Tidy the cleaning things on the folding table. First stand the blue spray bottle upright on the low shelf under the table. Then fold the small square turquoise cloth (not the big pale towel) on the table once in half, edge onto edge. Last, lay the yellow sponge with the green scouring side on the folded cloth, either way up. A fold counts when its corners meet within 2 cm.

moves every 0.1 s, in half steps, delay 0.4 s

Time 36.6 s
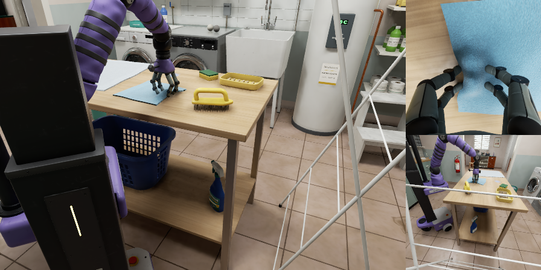C530 R456602529499600500414499550040t518472646i518528646m482528646r482472646e438503456

Rt500500501i500500501m500501501r500499501
Rt500497501i500504502m500505502r500496502
Rt500494501i500509502m500508502r500493502
Rt500494501i500510502m500510503r500492502
Ri500510502m500510503
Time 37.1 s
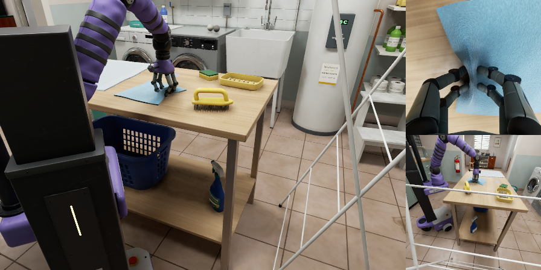C530 R456603529500600500414500550015t518482644i518514644m482514643r482485644e438503457

Ri500509503m500509503
Rt500501500i500502501m500502501r500502500
Rt500505499i500494499m500495499r500508498
Rt500500501i500501501m500501501r500501500
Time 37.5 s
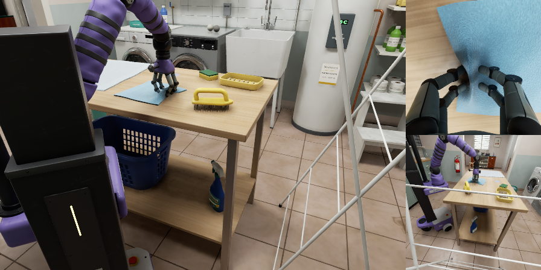C530 R456602529500600500414500550025t518477646i518518645m482518644r482479646e438503457

Rt500504499i500495499m500495499r500506498
Rt500507498i500490498m500490498r500510497
Rt500511497i500486496m500486496r500514496
Rt500509497i500487496m500488496r500512496
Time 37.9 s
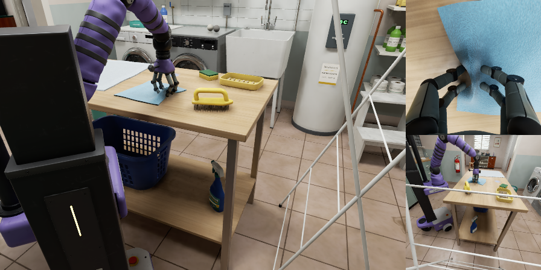C530 R456602529500600500414500550026t518478646i518520645m482519645r482479646e438503456

Rt500507498i500490497m500490497r500509497
Rt500506498r500509497
Rm500491497r500510497
Rt500506498i500492497m500490497
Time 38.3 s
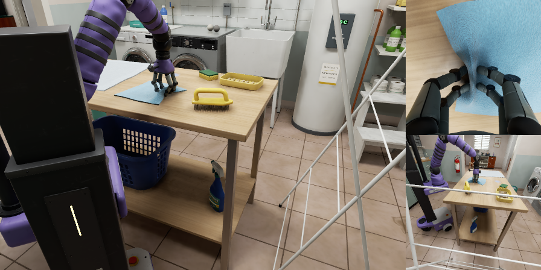C530 R456603529500600500414500550010t518485644i518511643m482511643r482488643e438503457

Rt500507498r500511496
Ri500491497
Rm500489496
Rt500507498i500490497r500512496
Rt500508497i500490496
Rm500488495
Ri500489496r500513495
Rt500509497
hold
Rm500487495
R500500500t500509496i500488495r500513495
R496492503
R490480506m500487495r500514494
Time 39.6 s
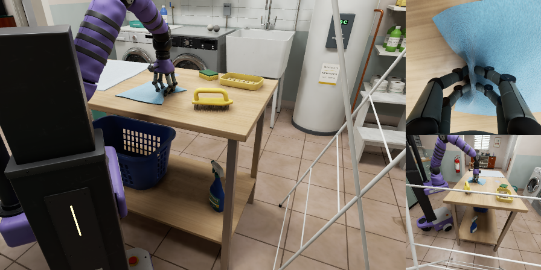C530 R456602529500600500414500550004t518488646i518508644m482509644r482490645e438503457

R481464511
R475456514t500510496m500487494
R465460520e489494499
R459470524
R458482525500500500500
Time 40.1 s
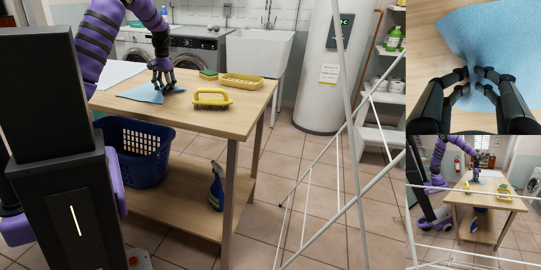C530 R454599530500600500414500550004t519488646i518508644m482509645r482490645e438502456

R454492528
R452504527
R452512527
R452516527
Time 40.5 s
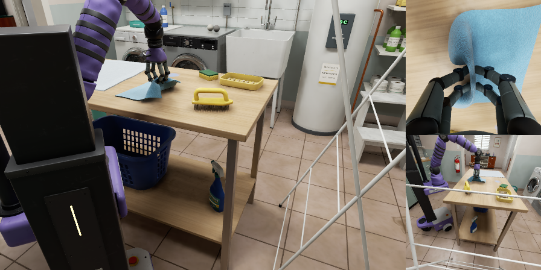C530 R446592534500600500414500550003t519489646i518508645m482509645r482490645e435501457

R454516528
R459516524
R467518517
R488518505
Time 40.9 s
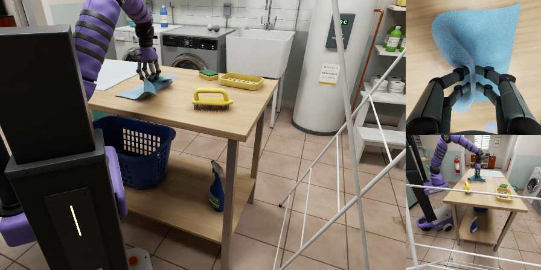C530 R436593540500600500413500550003t519489646i518508645m482509645r482490645e432503461

R509514496
R519510489
R516506490t500509496r500514494
R510502494t500505498i500493497m500492497r500509497
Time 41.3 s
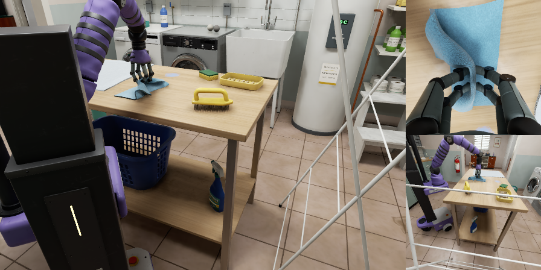C530 R428597545500600500413500550003t519489646i518508645m482509645r482490645e429505467

Rt500499500i500502500m500502500r500499500
Rt500494501i500509502m500508502r500493501
Rt500493501i500509502m500509501r500492501
Ri500508501
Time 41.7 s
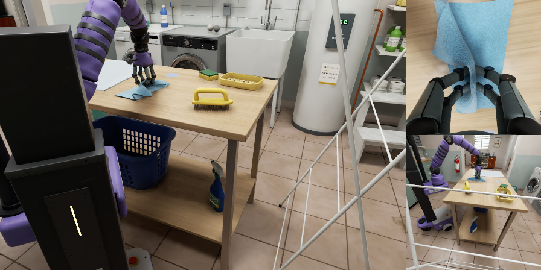C530 R431599543500600500413500550003t519489646i518508645m482509645r482490645e430505466

Rt500498500i500503500
Ri500501500m500501500r500499500
Rt500497500i500503500m500503500r500497500
Rt500495500i500505500m500505500r500495500
